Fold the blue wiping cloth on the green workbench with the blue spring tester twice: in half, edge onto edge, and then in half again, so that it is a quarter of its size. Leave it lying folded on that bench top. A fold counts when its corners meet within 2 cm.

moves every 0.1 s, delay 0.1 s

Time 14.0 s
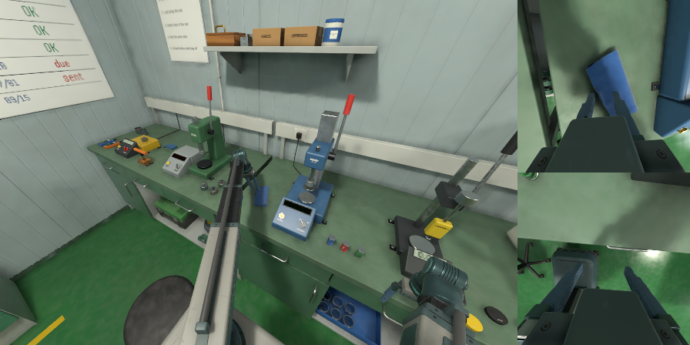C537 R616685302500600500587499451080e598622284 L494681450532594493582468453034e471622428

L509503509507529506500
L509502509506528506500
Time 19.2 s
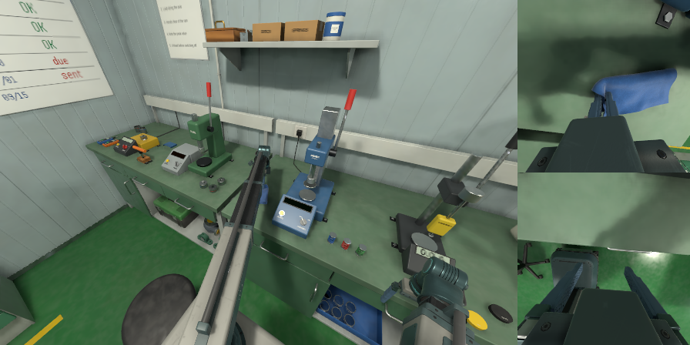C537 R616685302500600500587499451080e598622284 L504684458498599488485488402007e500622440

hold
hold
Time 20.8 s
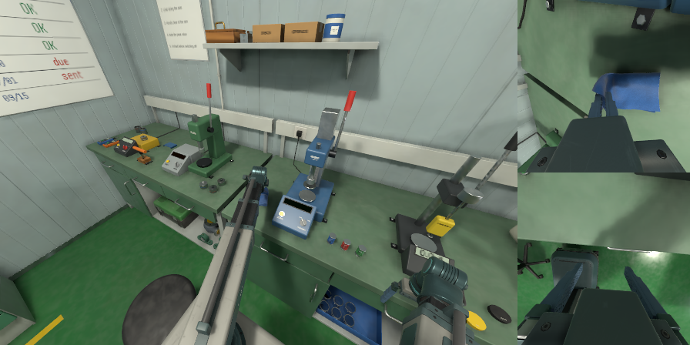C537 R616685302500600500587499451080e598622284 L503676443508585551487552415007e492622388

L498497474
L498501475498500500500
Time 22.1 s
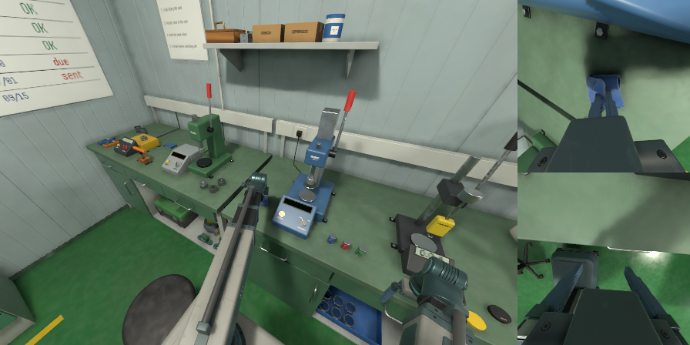C537 R616685302500600500587500451080e598622284 L501679428506591542486542410007e491622376

L500504496493500501500
hold
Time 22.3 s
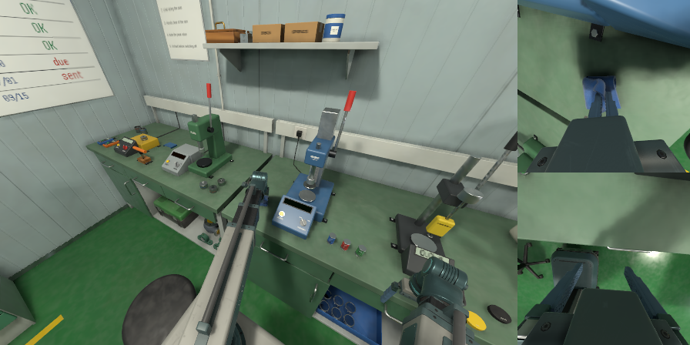C537 R616685302500600500587500451080e598622284 L502680426505593536486537408007e492622379

L499500499498500500500
hold
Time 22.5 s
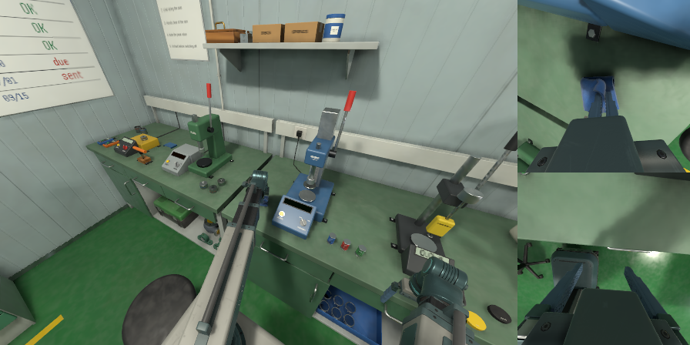C537 R616685302500600500587500451080e598622284 L502681426505594533486533407007e492622380

hold
L500498498501500500514
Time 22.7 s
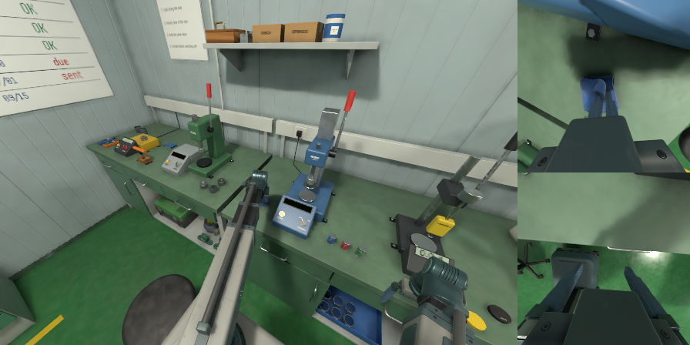C537 R616685302500600500587500451080e598622284 L502681426505594532486533407007e492622381

L500497497502500500524
L499497495
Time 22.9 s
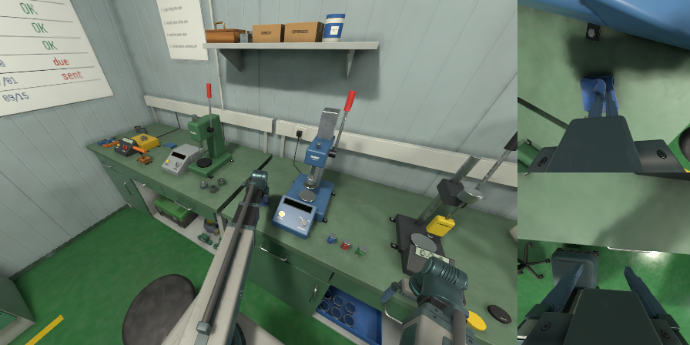C537 R616685302500600500587499451080e598622284 L502681426505594533486533407007e492622380

L499498493501500500526
L498498491501500500500
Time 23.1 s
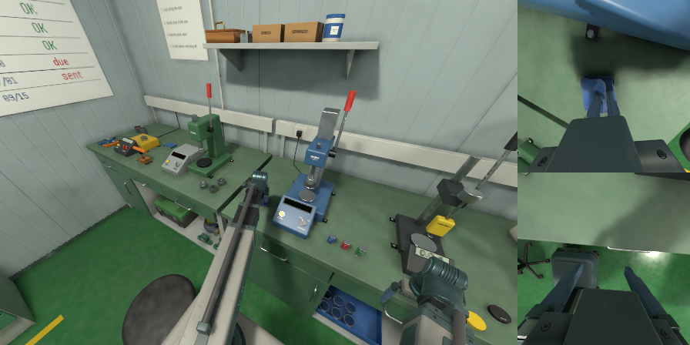C537 R616685302500600500587500451080e598622284 L502681425505594534486534407018e492622379

L498497489502500500500
L498495486504500499500
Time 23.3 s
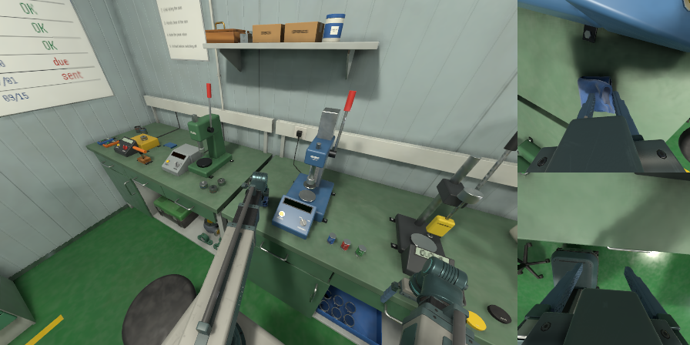C537 R616685302500600500587500451080e598622284 L501681423505594535486535407033e492622376

L498493484506500499500
L497489483510500499500
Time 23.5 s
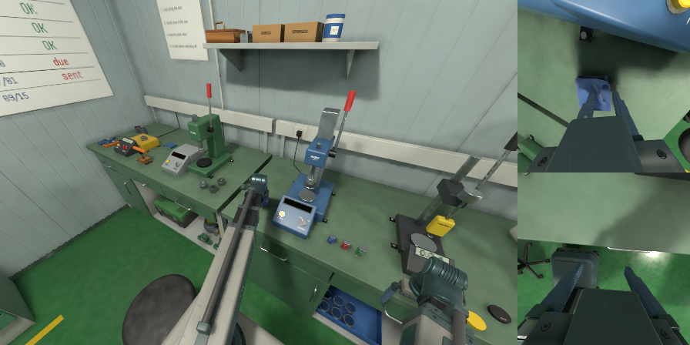C537 R616685302500600500587499451080e598622284 L501680421506593537486538408033e491622372

L497487485512500498500
L498490490
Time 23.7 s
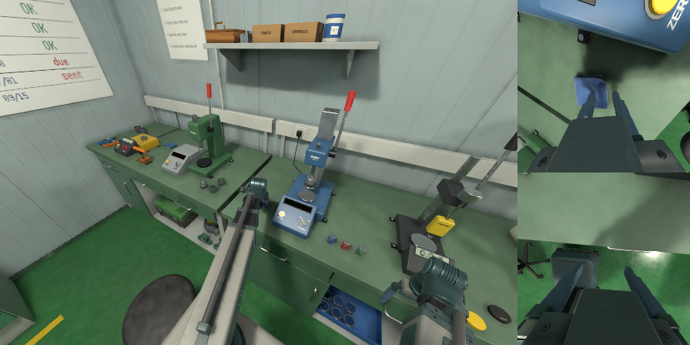C537 R616685302500600500587499451080e598622284 L500678417506590544486544411033e490622365

L499496497503500500500
hold
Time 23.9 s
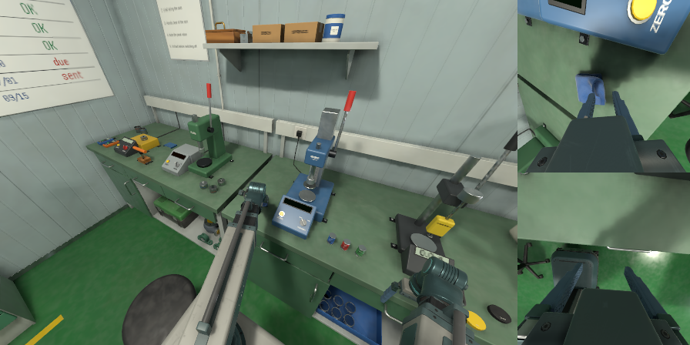C537 R616685302500600500587500451080e598622284 L500676415508587549487550414033e489622359

L500499500500500500500
R500498499 L500498499
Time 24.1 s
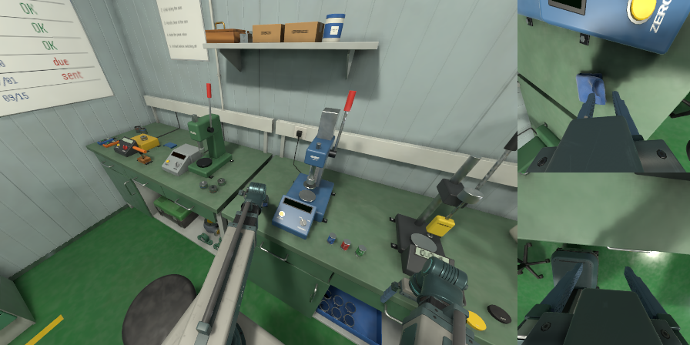C537 R616685302500600500587500451080e598622284 L500676415507586550487550415033e489622359

R500494499e500495500 L500494499e500495500
R500487499e500488500 L500487499e500488500
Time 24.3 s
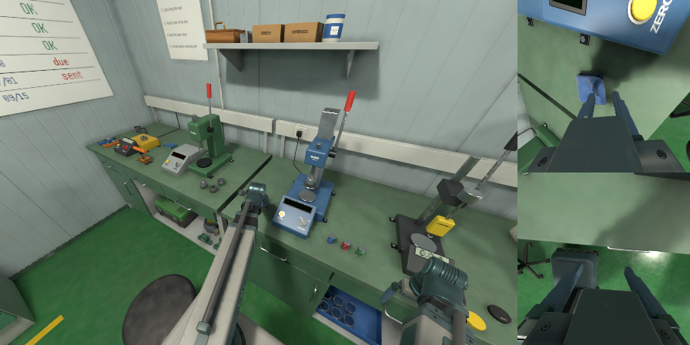C537 R616685302500600500587500451080e598622284 L500676415507586550487550415033e489622359

R500479500e500482500 L499479500e499482499
R500473500e500478500 L499473499e499478498
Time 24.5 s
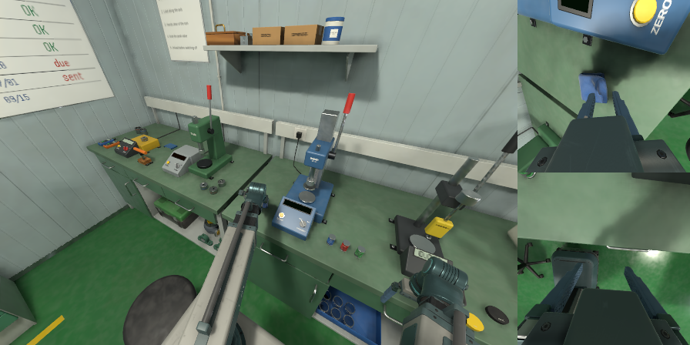C537 R616685302500600500587499451080e598623284 L500676415507586550487550415033e489623359

R499470499e500478499 L500470499e499478496
R499470499e499478499 L500471499e500478497
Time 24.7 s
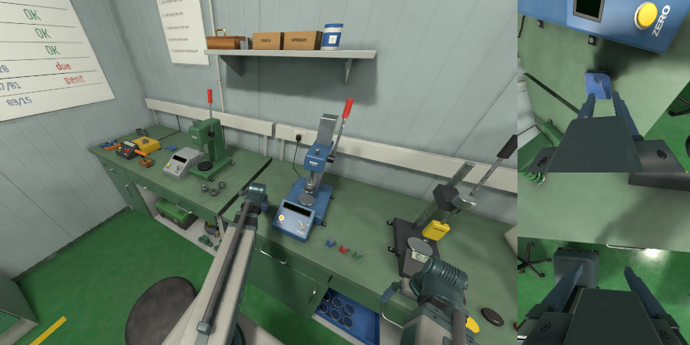C537 R616685302500600500587500451080e598623284 L500676415507586551487551415033e489623358

R500471499e500478499 L500473499e500478499
R500471500e500479500 L499474500e500479500
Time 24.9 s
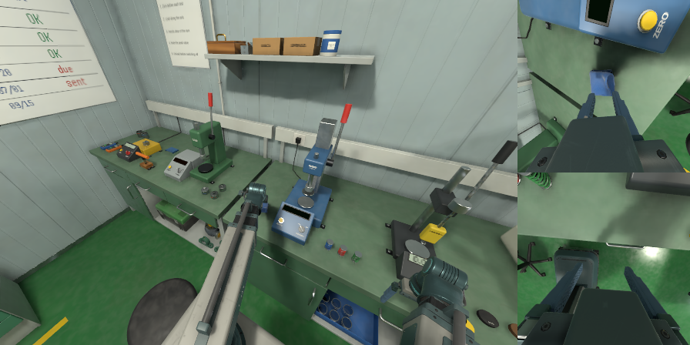C537 R616685302500600500587500451080e598623284 L500676415507586551487552415033e489623358

R500473499e500478500 L499475500e500478501
R499479499e500480499 L500481499e500480503
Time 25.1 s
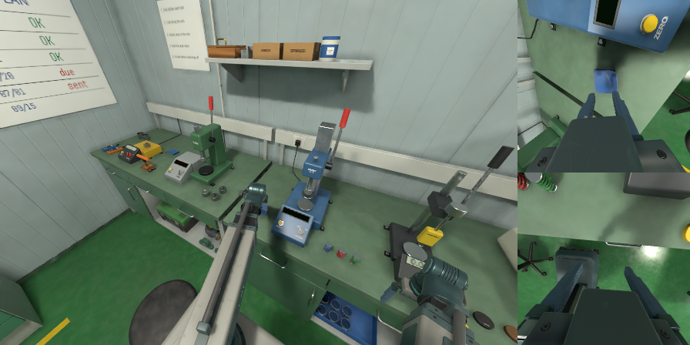C537 R616685302500600500587500451080e598623284 L500676415507586551487551415033e489623358

R500488499e500489499 L500489499e500489502
hold
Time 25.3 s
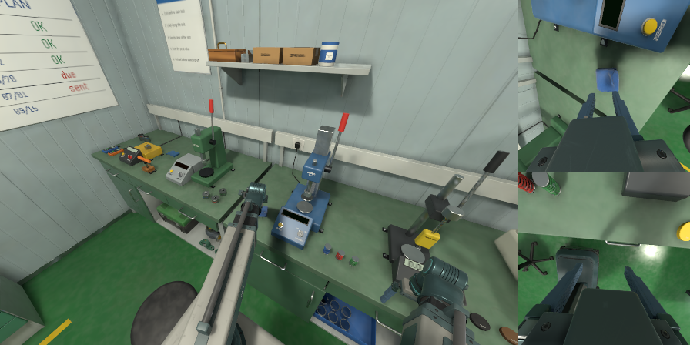C537 R616685302500600500587500451080e598623284 L500676415507586550487550415033e489623359

hold
hold
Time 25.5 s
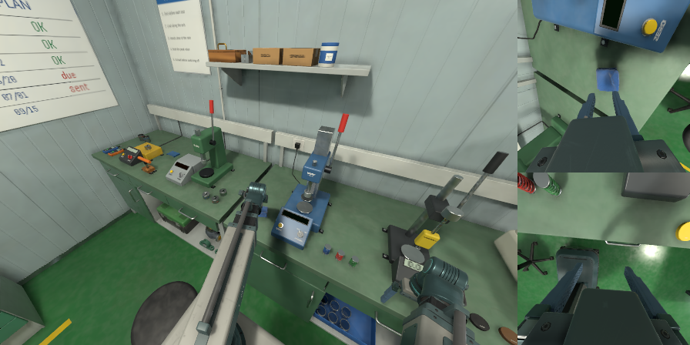C537 R616685302500600500587500451080e598622284 L500676415507587550487550414033e489622359

hold
hold
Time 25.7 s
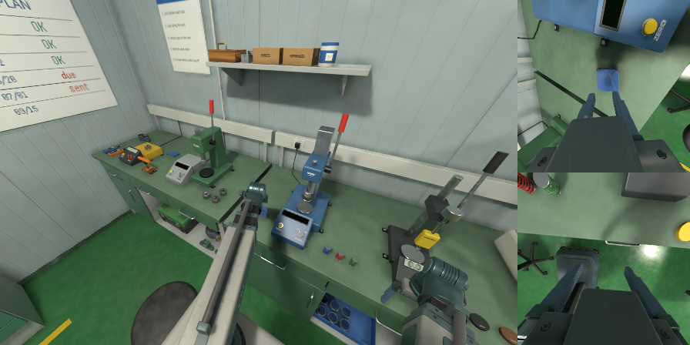C537 R616685302500600500587500451080e598622284 L500676415507586550487550415033e489622359

hold
hold
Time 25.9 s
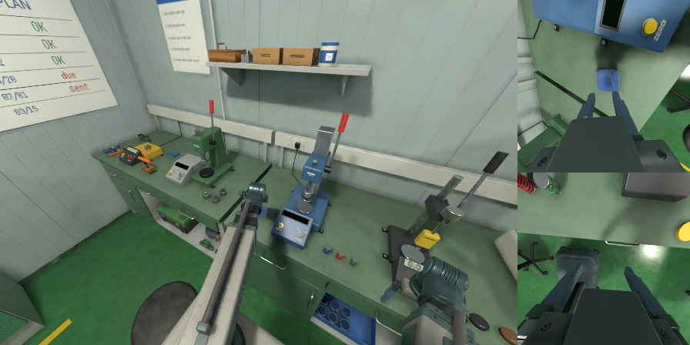C537 R616685302500600500587500451080e598622284 L500676415507586550487550415033e489622359

hold
hold
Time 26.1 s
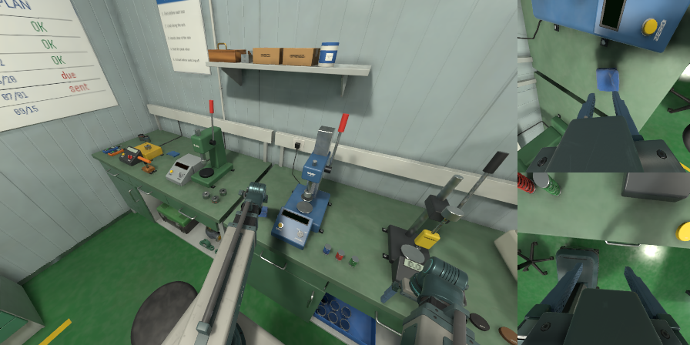C537 R616685302500600500587500451080e598622284 L500676415507586550487550415033e489622359

hold
hold
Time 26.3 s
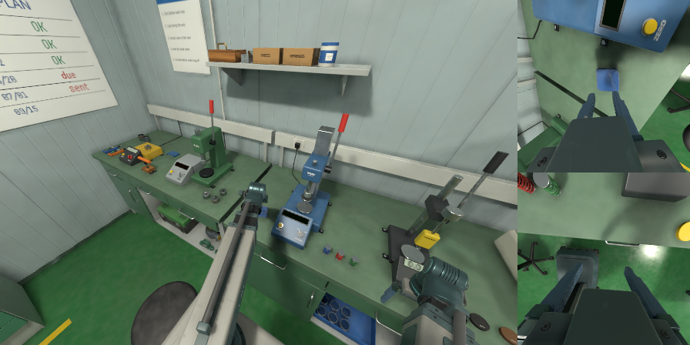C537 R616685302500600500587500451080e598622284 L500676415507586550487550415033e489622359

done
